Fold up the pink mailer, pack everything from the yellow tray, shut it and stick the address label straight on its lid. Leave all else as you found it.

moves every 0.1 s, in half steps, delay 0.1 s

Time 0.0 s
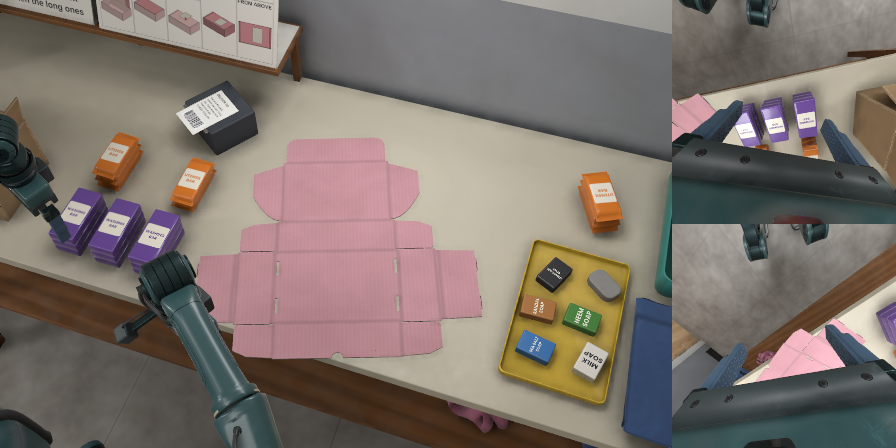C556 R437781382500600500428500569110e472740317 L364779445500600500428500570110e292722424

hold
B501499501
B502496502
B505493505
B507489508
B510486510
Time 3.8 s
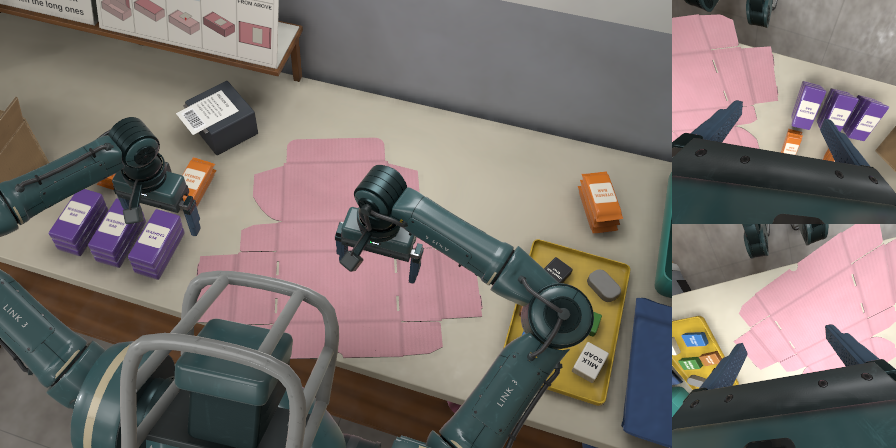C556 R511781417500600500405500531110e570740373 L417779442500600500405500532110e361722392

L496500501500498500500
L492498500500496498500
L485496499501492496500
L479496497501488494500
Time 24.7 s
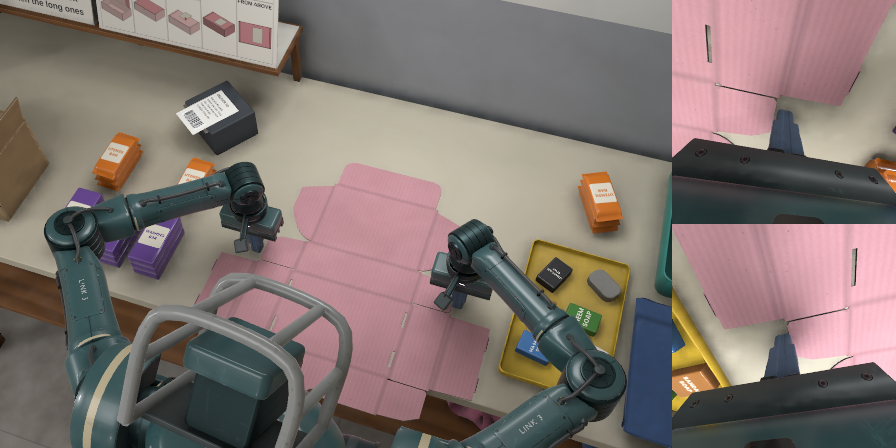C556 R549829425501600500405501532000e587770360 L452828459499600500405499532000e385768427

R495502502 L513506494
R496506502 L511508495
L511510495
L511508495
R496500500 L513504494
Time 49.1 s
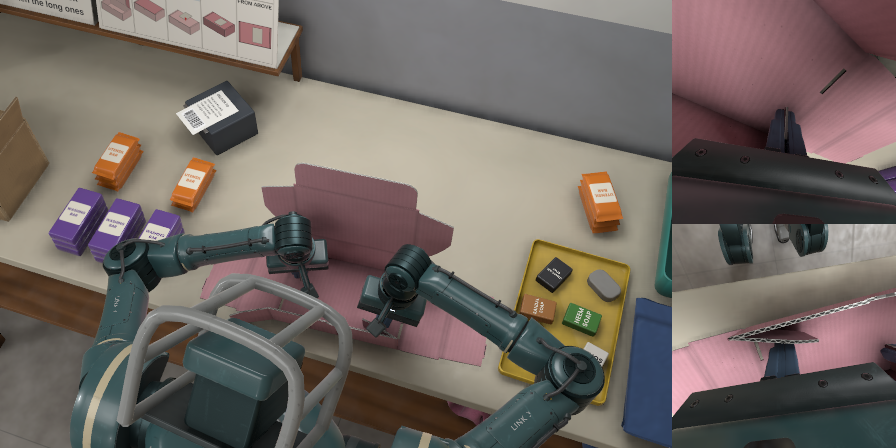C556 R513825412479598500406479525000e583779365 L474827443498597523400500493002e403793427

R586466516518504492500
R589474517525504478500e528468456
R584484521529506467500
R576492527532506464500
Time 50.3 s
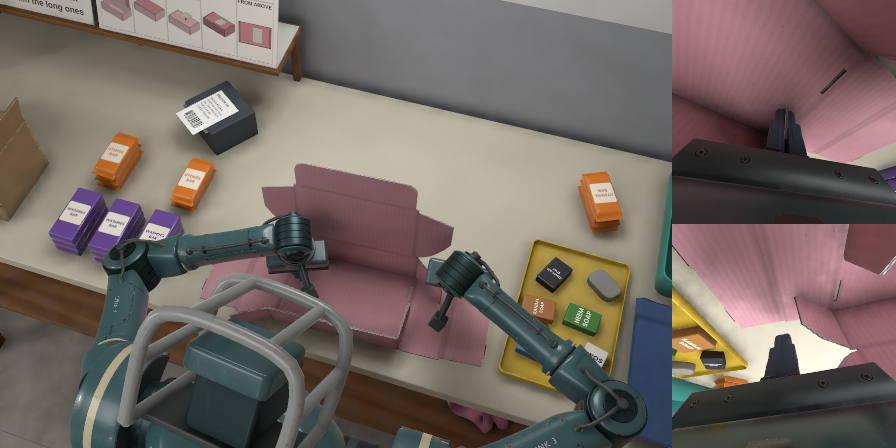C556 R548816431512588545403500526000e592773351 L474827443498597523400500493002e403793427

R440508488468498526500e478498539
R443512486472496535500e489504518
R434524486489498538500
R421534490507500534500
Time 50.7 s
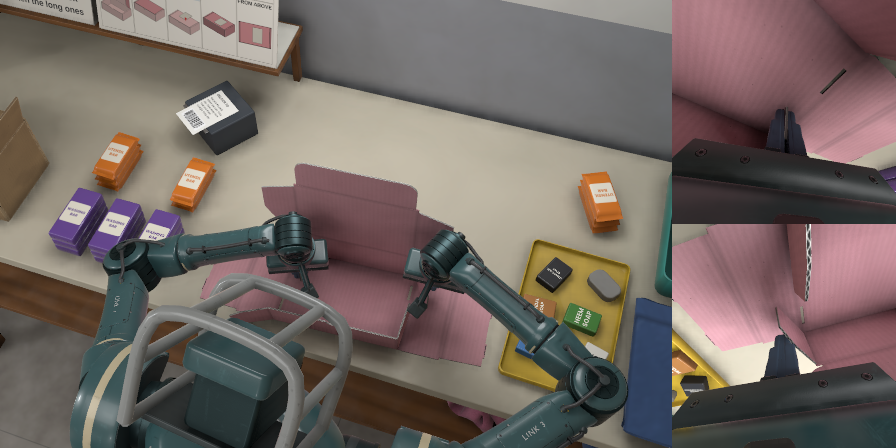C556 R535818429496596526404489526000e587773359 L474827443498597523400500493002e403793427

R426538516521502517500
R439538545525506497500
R459530556521506484500
R478518549515504480500
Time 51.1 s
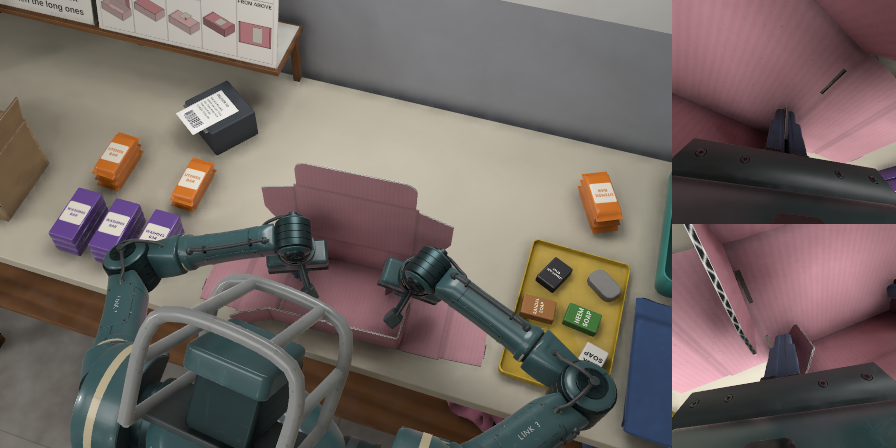C556 R520825432485592536407475525000e584781362 L474827443498597523400500493002e403793427

R491512539508502483500
R495510528503502488500
R498508519
hold
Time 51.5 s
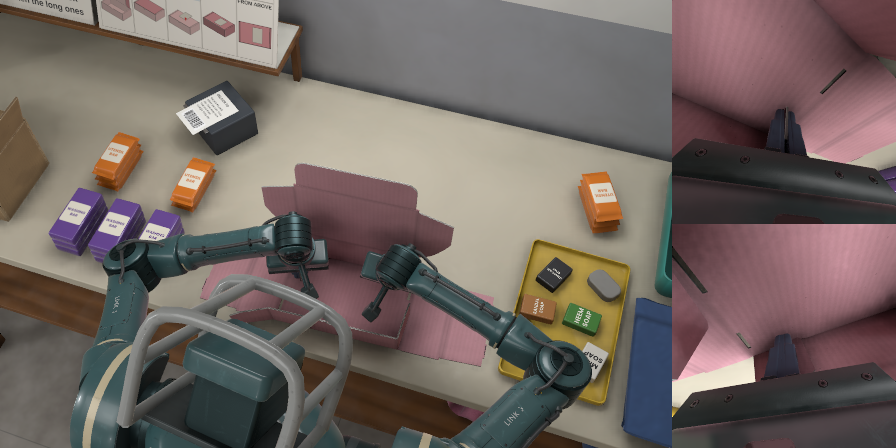C556 R517827439497590543405485526000e578781370 L474827443498597523400500493002e403793427

R500508509
hold
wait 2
R502506504499500503500
R508498483494498511500
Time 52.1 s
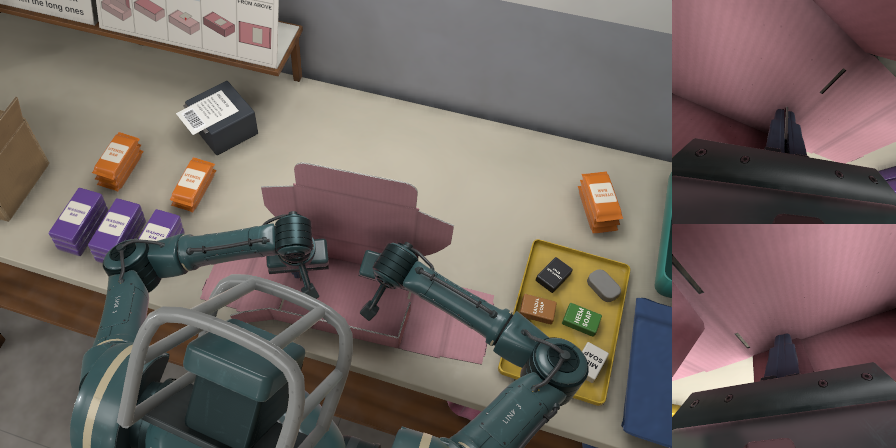C556 R517827440498590543405486526000e577781371 L474827443498597523400500492002e403793427

R519488459489496520500
R545474440481494522500e554484436
R568466436475494518500e554470431
R587470441475494507500e545472435
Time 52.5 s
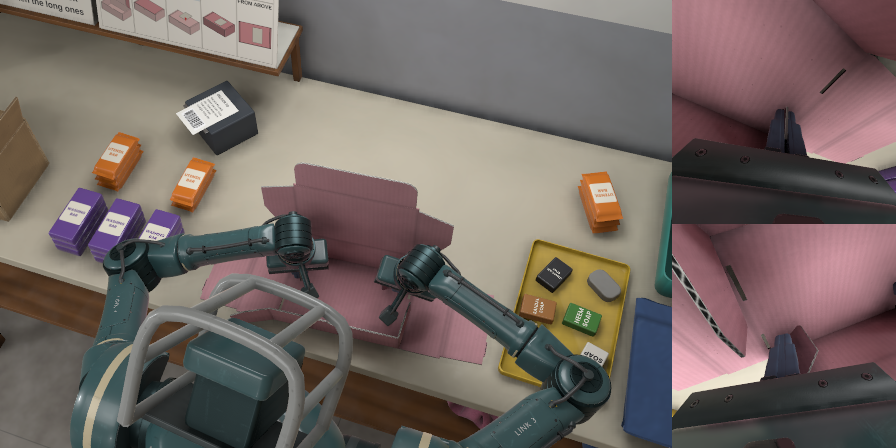C556 R523823431485593533406476525000e584780363 L474827443498597523400500492002e403793427

R599484446474496496500e534478445
R604498453475496487500
R606508454477498484500
R607512456477498484500
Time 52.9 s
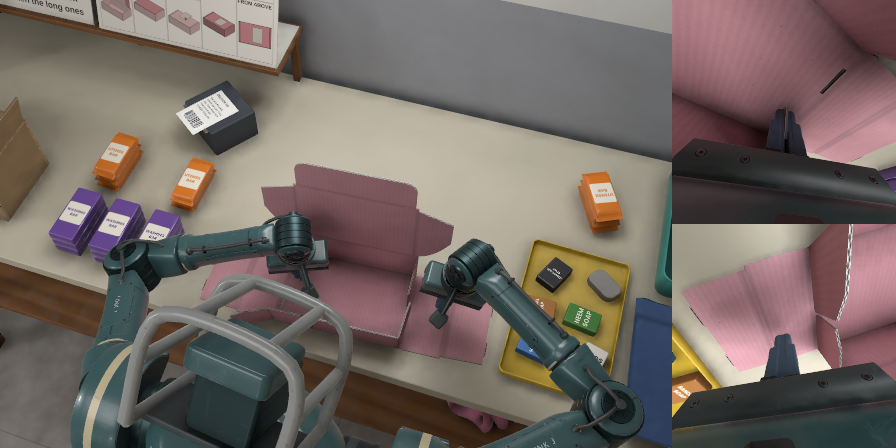C556 R543821420488598516405484526000e592775351 L474827443498597523400500492002e403793427

R606510458477498484500
R590506466483498486500
R567504474486498489500
R536502488
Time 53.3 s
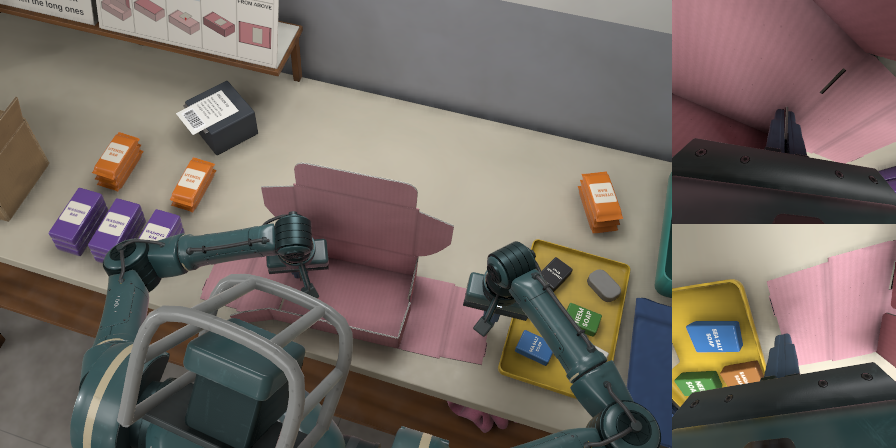C556 R564822411498600503403498526000e595773343 L474827443498597523400500492002e403793427

R514502496
hold
hold
hold
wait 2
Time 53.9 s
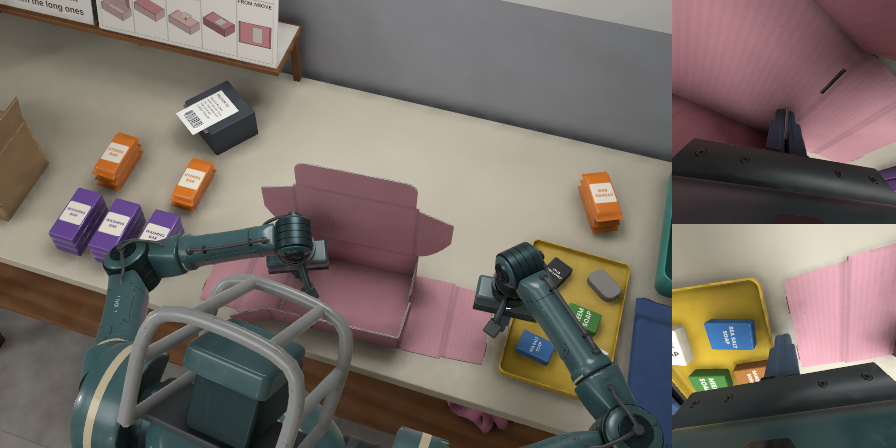C556 R567822410500600501403500526000e596773341 L474827443498597523400500492002e403793427

R499518503
R497534503498502501500
R497536503
R497528503e499502503
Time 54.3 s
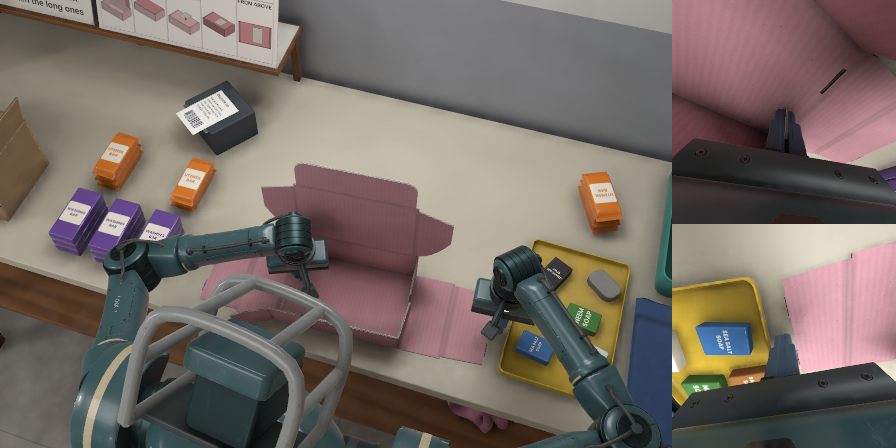C556 R566827410500600500404500526000e595774341 L474827443498597523400500492002e403793427

R492516506
R485504507501500502500
R487500506503500512500
R491494504507500525500
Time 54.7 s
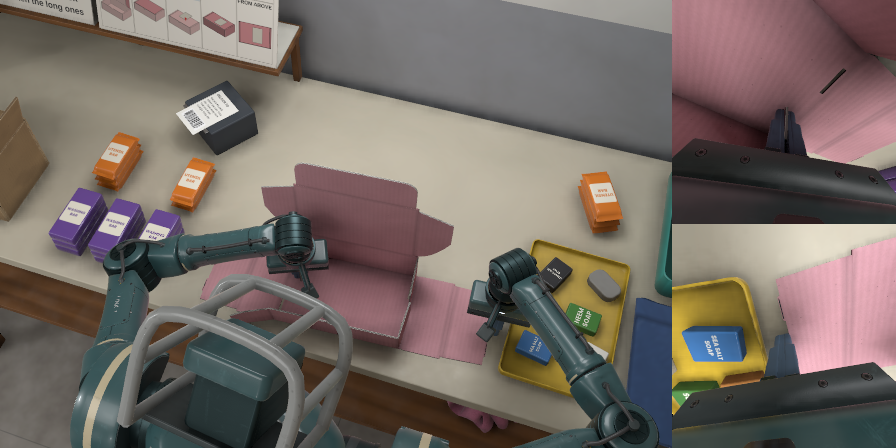C556 R565829411499600500404499527000e595775343 L474827443498597523400500492002e403793427

R488488503511498539500
R486484504513498547500
R483484506513498553500
R479484507515500552500
